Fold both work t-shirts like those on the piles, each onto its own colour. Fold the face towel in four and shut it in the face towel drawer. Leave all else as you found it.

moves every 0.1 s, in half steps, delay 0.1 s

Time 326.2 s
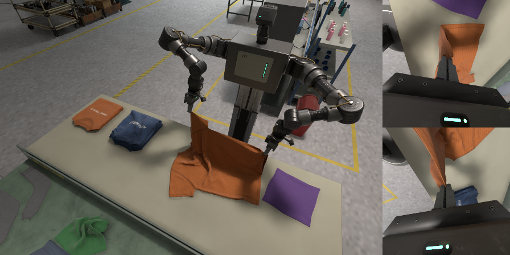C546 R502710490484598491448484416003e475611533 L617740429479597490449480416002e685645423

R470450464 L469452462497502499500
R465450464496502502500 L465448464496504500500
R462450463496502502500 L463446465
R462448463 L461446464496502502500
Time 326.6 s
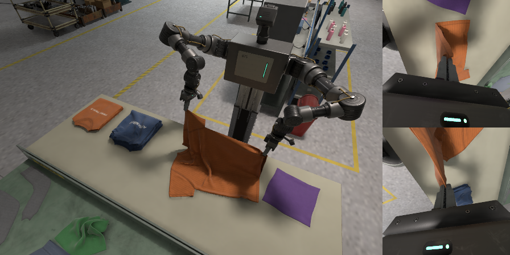C546 R495700483483598490447482417003e475607536 L610730422479597488447479418002e681638423

R463450465498502501500e511474508 L460448467
R464452467496504502500 L463450468496502500500
R464450467 L462450466e469464501
R466452470496502502500 L463452468496502502500e470466503
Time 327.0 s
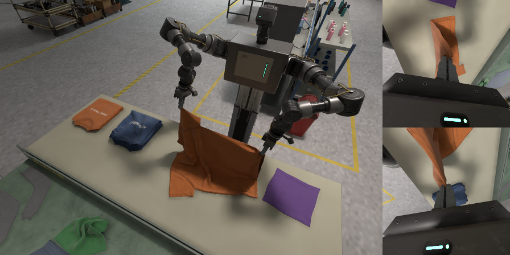C546 R487688475482598488445480419003e477602537 L601718414478597486447476419002e675632423

R463452470496502502500 L458450468496502502500
R461454473496504502500 L459450470496504500500
R461454473495504503500 L459448470496504500500
R459458474495504503500 L459450470496502502500
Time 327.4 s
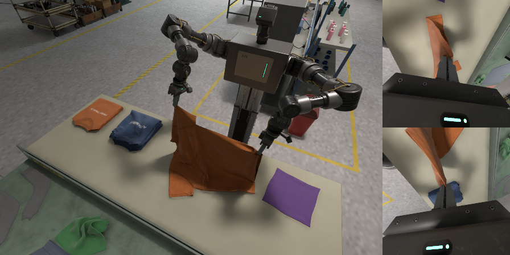C546 R480680470481597487443478421003e479599537 L594709408477596485445475420002e668626424

R460458476494504501500 L456450469495502503500
R461460478494504501500 L457452471494502501500
R459460479493502504500 L455452472494502501500
R458460481493502504500 L453452475494502501500
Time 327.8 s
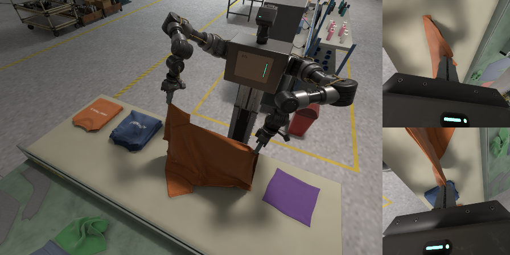C546 R471671465480596483442474423003e481597537 L584698401476595482444471422002e660621425

R457462482493504504500 L450452474495504503500
R456464485493504504500 L451452476495504503500
R454464486493504504500 L451452476494502501500e452472516
R455466488490504503500 L452456478492502502500e450472517
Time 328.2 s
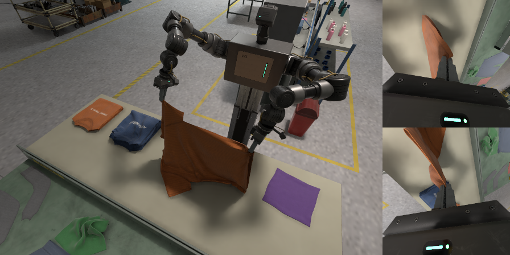C546 R463665462477595479441470426003e482595537 L575690397474594480443468424002e651616428

R457468491490504503500 L450456479492502502500
R464474496492504502500 L459464483495502503500
R473480496 L469470489496502502500
R487490498 L487484493
